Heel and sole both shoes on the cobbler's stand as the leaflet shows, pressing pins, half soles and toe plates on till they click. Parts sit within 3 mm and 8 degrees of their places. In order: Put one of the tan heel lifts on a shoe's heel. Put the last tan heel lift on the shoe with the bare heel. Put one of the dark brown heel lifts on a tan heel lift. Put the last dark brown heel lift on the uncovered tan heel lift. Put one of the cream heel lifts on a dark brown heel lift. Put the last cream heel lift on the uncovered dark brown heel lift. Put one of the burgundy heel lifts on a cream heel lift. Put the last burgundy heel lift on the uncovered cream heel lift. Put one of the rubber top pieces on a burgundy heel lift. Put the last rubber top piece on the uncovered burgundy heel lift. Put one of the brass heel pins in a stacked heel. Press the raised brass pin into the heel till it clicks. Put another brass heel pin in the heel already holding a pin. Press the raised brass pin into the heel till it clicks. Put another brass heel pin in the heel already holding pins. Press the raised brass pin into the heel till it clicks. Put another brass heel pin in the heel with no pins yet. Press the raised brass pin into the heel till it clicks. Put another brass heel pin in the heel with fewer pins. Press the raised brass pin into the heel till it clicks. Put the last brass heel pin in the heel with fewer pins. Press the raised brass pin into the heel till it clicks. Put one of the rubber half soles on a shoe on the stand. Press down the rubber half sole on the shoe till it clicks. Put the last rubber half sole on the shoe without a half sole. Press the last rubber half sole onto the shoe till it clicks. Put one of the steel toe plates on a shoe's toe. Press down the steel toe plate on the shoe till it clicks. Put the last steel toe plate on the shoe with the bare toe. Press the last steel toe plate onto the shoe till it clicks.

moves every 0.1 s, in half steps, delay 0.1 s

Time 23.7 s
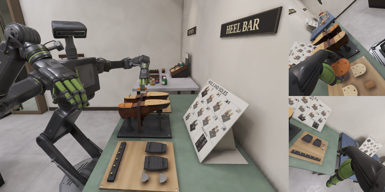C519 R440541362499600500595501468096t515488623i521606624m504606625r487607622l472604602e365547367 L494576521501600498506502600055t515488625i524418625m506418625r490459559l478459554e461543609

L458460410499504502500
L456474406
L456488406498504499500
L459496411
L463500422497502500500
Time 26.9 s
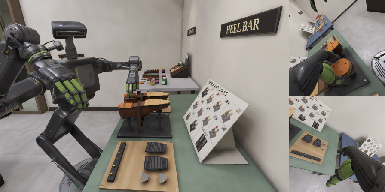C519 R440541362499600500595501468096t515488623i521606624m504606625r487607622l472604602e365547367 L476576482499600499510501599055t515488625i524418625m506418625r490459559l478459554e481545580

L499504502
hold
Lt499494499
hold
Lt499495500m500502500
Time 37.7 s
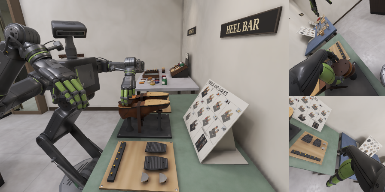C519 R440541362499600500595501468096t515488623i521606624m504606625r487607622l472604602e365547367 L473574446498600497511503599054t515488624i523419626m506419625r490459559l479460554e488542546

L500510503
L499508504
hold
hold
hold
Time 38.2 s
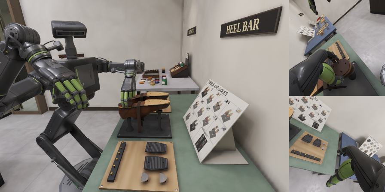C519 R440541361499600500595501468096t515488623i521606624m504606625r487607622l472604602e365547367 L473576446498600497511503599054t515488624i523419626m506419625r490459559l479460554e488543546

hold
hold
L499500504
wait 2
Lt500496500i501502500r500499500
Lt500499500i500501500m500501500r500499500
Lt500501500i500499500m500499500r500501500
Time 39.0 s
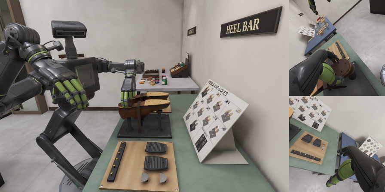C519 R440541361499600500595501468096t515488623i521606624m504606625r487607622l472604602e365547367 L473576446498600497511503599054t515488624i524418626m506419626r490459559l479460554e488543546

Lt500503500i499497500m500497500r500501500
Lt500505500i500495500m500495500
Li500496500
Lt500503500i500498500r500500502l500500502
Lr500501503l500501503
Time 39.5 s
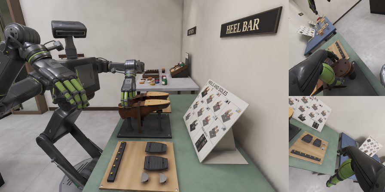C519 R440541362499600500595500468096t515488623i521606624m504606625r487607622l472604602e365547367 L473576446498600497511503599064t515493624i524413626m506413626r490459559l479460554e488544546

Ll501502503
Lr500501503l501501503
L499492502
L499476502r500500502
L498462506l500500501
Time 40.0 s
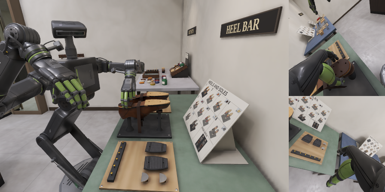C519 R440541362499600500595501468096t515488623i521606624m504606625r487607622l472604602e365547367 L473575446498600497511503599065t515493624i523413626m506413626r491461564l479461559e488543546

L501462521r500499501e503474515
L504470542r500499501
L506482570
L510490594
L511496606502498501500
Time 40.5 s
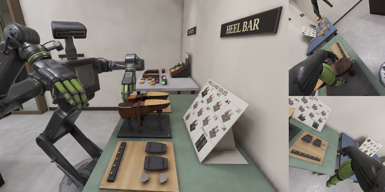C519 R440541361500600500595500468096t515488623i521606624m504606625r487607622l472604602e366547367 L474568457498600497510504599065t515493624i523413626m506413626r491460566l479461559e487540559

L511496608
L510498607
L508496609500500500500e462500601
L510496610e454496599
L512498611
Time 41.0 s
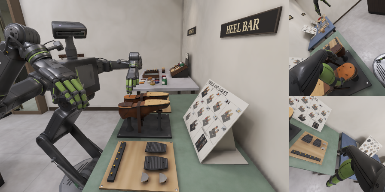C519 R440541361499600500595501468096t515488623i521606624m504606625r487607622l472604602e365547367 L477567486499600496509504600065t515493624i523413626m506413626r491460566l479461559e478541588

L512504611503498500500
L513512610
L511522606
L509532601
L509540601
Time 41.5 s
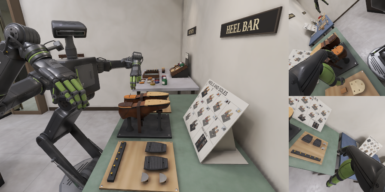C519 R440541362499600500595500468096t515488623i521606624m504606625r487607622l472604602e365547367 L480570512499600497508503600065t515493624i523413626m506413626r491460566l479461559e463542607

L511544600500498500500
L512546598
L510546597
L512546596501500498500
L513546597
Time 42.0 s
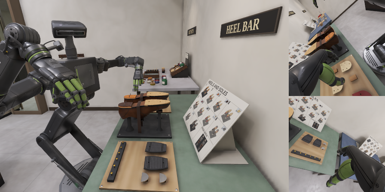C519 R440541362500600500595500468096t515488623i521606624m504606625r487607622l472604602e365547367 L483583542499600497507503600065t515493624i523413626m506413626r491460566l479461559e437536624

L513546597
L512546596e460488514
L510546594503498500500e465492510
L510546594
L508546587
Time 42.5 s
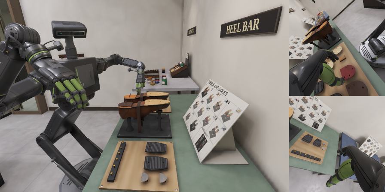C519 R440541362499600500595501468096t515488623i521606624m504606625r487607622l472604602e365547367 L486596568500600498506502600065t515493624i523413626m506413626r491460566l479461559e427533627

L506544570
L504542545
L502540520
L501532506
L502520501
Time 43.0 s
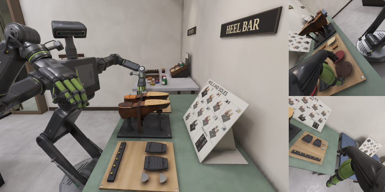C519 R440541362500600500595500468096t515488623i521606624m504606625r487607622l472604602e365547367 L487607581500600498506502600065t515493624i523413626m506413626r491460566l479461559e427533627

L500508500
hold
hold
hold
hold
L501498496
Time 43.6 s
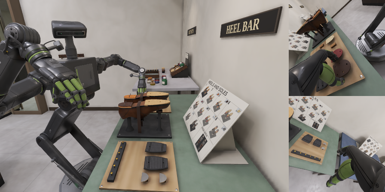C519 R440541362500600500595500468096t515488623i521606624m504606625r487607622l472604602e365547367 L487610582500600498506502600065t515493624i523413626m506413626r491460566l479461559e428533626

hold
hold
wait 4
L502504501
L500510503
L500514503
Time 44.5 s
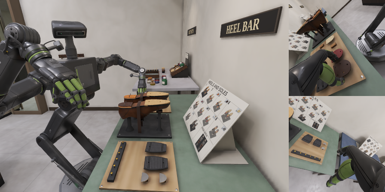C519 R440541362500600500595500468096t515488623i521606624m504606625r487607622l472604602e365547367 L487611581500600498506502600065t515493624i523413626m506413626r491460566l479461559e429534626

L502512501498498499500
L500510500
L498506499500500500500
hold
hold
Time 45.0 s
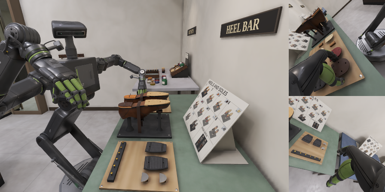C519 R440541362500600500595500468096t515488623i521606624m504606625r487607622l472604602e365547367 L487614581500600498506502600065t515493624i523413626m506413626r491460566l479461559e430534626

hold
Lt500489500i500511500m500511500
Lt500496500i500501500m500502500
Lt501494500i500501500m500503499r499500498l500499498
Lt500498500i500501499m500502499r499500500l500499500
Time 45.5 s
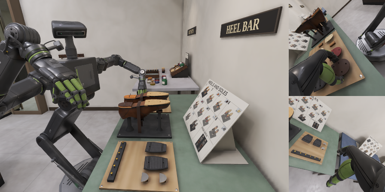C519 R440541362500600500595500468096t515488623i521606624m504606625r487607622l472604602e365547367 L487614581500600498506502600056t515488624i524416626m506417625r490460565l479461559e430534626

Lt500495499i500505499m500505499r500500499l500500499
Lt500495500r500500497l500500498
Lt500494500i500503500
Lr500500497l501499498
Lm500503500r500499498l501499498
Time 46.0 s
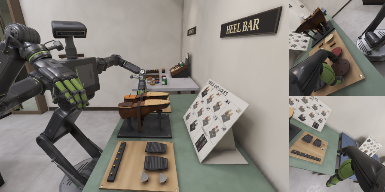C519 R440541362499600500595500468096t515488623i521606624m504606625r487607622l472604602e365547367 L487614581500600498506502600054t515488625i524419625m506419625r490460562l478460557e430534626

Lr500499498l500499498
hold
L500488500
L500468500
L497452487
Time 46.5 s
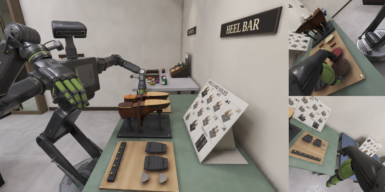C519 R440541362499600500595500468096t515488623i521606624m504606625r487607622l472604602e365547367 L488612581500600498506502600054t515488625i524419625m506419625r490459560l478459554e429534626

L495446472
L493446450
L492446425
L491446411500502500500
L489448407
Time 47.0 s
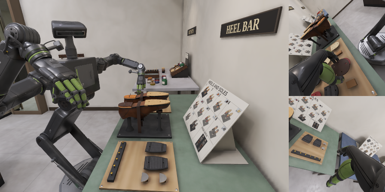C519 R440541362499600500595500468096t515488623i521606624m504606625r487607622l472604602e365547367 L486596566500600498506502600054t515488625i524419625m506419625r490459560l478459554e428533626

L490450406
L490450406500500500500
L487448406
L487448406500502500500
L487448406
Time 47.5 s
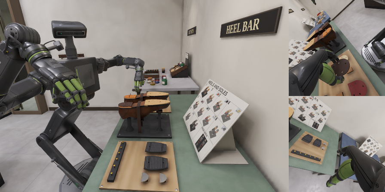C519 R440541362499600500595500468096t515488623i521606624m504606625r487607622l472604602e365547367 L483584543500600499507501600054t515488625i524419625m506419625r490459560l478459554e437537624

L489450407e576514462
L489450407e579510449
L489450407e582508439
Re504504501 L487458403500502500500e586506431
L487464400
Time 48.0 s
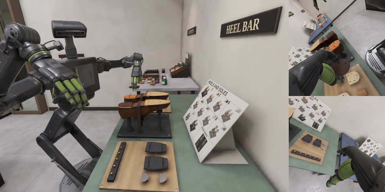C519 R440541362500600500595500468096t515488623i521606624m504606625r487607622l472604602e365546367 L480571517500600499508501600054t515488625i524419625m506419625r490459560l478459554e458541612

L487476400
L486488398
L487496403
L487500416498502499500e544494419
L490506440
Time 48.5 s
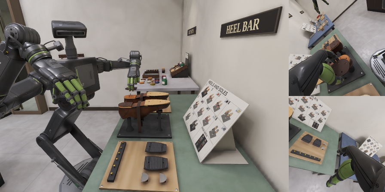C519 R440541361499600500595501468096t515488623i521606624m504606625r487607622l472604602e365547367 L477567489500600500509500600054t515488625i524419625m506419625r490459560l478459554e478541588

L494512464
L496518483t501494499r500499499l501500499
L498518496
L499512502
hold
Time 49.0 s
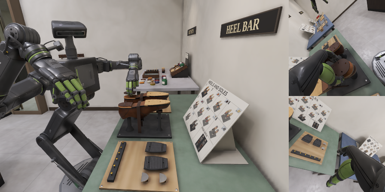C519 R440541362499600500595500468096t515488623i521606624m504606625r487607622l472604602e366547367 L476571481501600499510501600054t515488624i524419625m506419625r490458559l479459554e482543579

hold
hold
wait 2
L498498506
hold
hold
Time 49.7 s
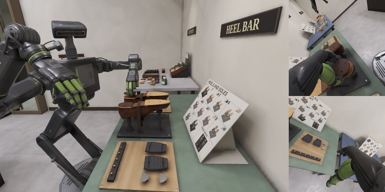C519 R440541361499600500595501468096t515488623i521606624m504606625r487607622l472604602e365547367 L476571482501600499510501600054t515488624i524419625m506419625r490458559l479459554e482543579

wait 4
L499502504498500499500
L497504503497502497500
L497508503
L499510502
L499512502
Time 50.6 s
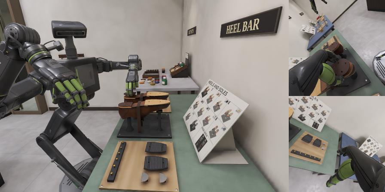C519 R440541362499600500595500468096t515488623i521606624m504606625r487607622l472604602e365547367 L476573482502600498511502599054t515488624i524419625m506419625r490458559l479459554e481544580

L497512503
L497510503
L499506504
L499502502
L499500502
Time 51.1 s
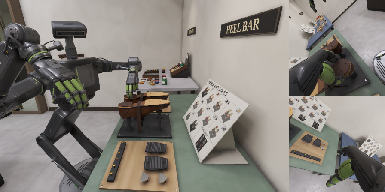C519 R440541361499600500595501468096t515488623i521606624m504606625r487607622l472604602e365547367 L476576482502600498511502599054t515488624i524419625m506419625r490458559l479459554e481545581

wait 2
Lt500497500i500501500m500502500
Lt500501500i500501500m500501500
Lt500502500i500498500m500498500
Lt500504500i500495500m500495500
Lt500504500i500495500m500495500
Lr500500502l500501501
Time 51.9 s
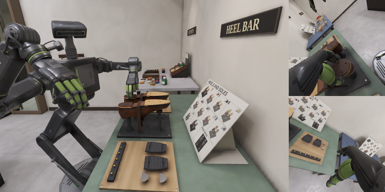C519 R440541361499600500595501468096t515488623i521606624m504606625r487607622l472604602e365547367 L476576482502600498511502599060t515491624i524415625m506415625r490458559l479459554e481546581

Lr500500503l500500503
Lr500499503
Lr500500502l500500503
Lr500500502
L497486503
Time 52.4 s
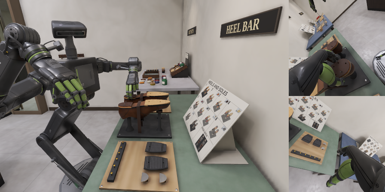C519 R440541361499600500595500468096t515488623i521606624m504606625r487607622l472604602e365547367 L476576482502600498511502599065t515493624i524413625m506414625r490458563l478460557e481546581

L499468504r500500502l500500501
L501460514
L504466532r500501501l500501501
L511476559
L519486586499502502500r500501501
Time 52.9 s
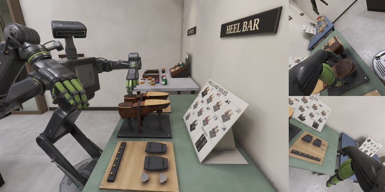C519 R440541361499600500595501468096t515488623i521606624m504606625r487607622l472604602e365547367 L477569486502600498511502599065t515493624i524413625m506413625r490459565l478460559e480543583

L522502602500504503500l501500501e448500584
L520522600e440502585
L518548585502502501500
L516572568500504500500
L514590556
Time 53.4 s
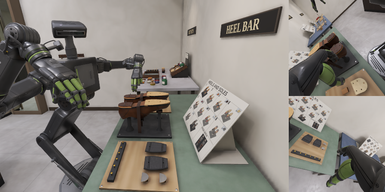C519 R440541362500600500595500468096t515488623i521606624m504606625r487607622l472604602e365547367 L483578512501600498514502599065t515493624i524413625m506413625r490459566l479461560e463545606

L510596547502502501500
L508598540
L507592535
L505580528500502500500
L502560517
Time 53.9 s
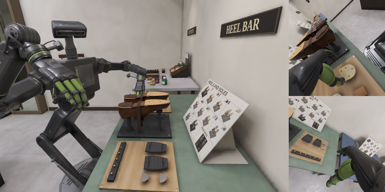C519 R440541362499600500595500468096t515488623i521606624m504606625r487607622l472604602e365547367 L485601522500600498515502599065t515493624i524413625m506413625r490459566l479461560e457549612

L499540507
L502526501
L500514500
hold
hold
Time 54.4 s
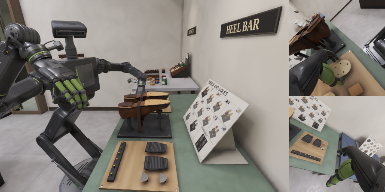C519 R440541362499600500595500468096t515488623i521606624m504606625r487607622l472604602e365547367 L485610523500600498515502599065t515493624i524413625m506413625r490459566l479461560e456552612

hold
hold
hold
L500498500
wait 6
L498504499
L498510499500498500500
L497514500
L499514502
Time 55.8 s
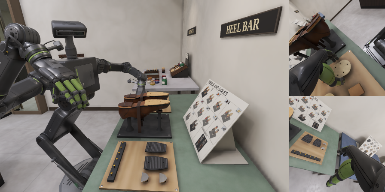C519 R440541362499600500595500468096t515488623i521606624m504606625r487607622l472604602e365547367 L485611523500600498514502599065t515493624i524413625m506413625r490459566l479461560e456552611

L499512502
L499506502
L499502502
hold
hold
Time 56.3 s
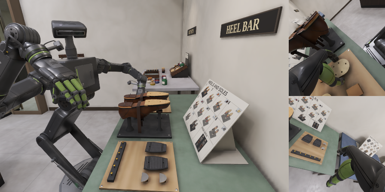C519 R440541362499600500595500468096t515488623i521606624m504606625r487607622l472604602e365547367 L485614523500600498514502599065t515493624i524413625m506413625r490459566l479461560e456553611

hold
Lt500494500i500511500m500511500
hold
Lt500494500i500505500m500505500
Lt500498500
Lt500493500i500502500m500502499r500500498l500500498
Lr500500497
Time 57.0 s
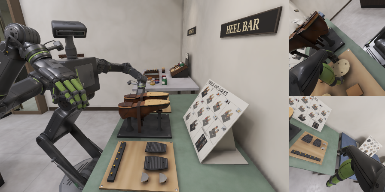C519 R440541362499600500595500468096t515488623i521606624m504606625r487607622l472604602e365547367 L485614523500600498514502599054t515490624i524421625m506420626r490459566l479461560e456553611

Lt500493500i499504500m500504499l500500497
Lr500500497
Lr500500497l500500498
Ll500499498
Lr499499498l500499498
L500488500
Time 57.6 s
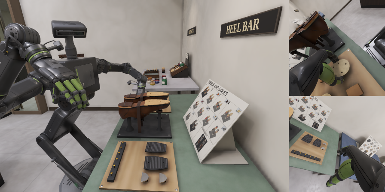C519 R440541362499600500595500468096t515488623i521606624m504606625r487607622l472604602e365547367 L485614523500600498514502599053t515489624i523421626m506421625r491459561l479460555e456553611

L500466500
L498440493e505474504
L496416483e511476496
L493400474e517482488
L491396467500498500500e524482484
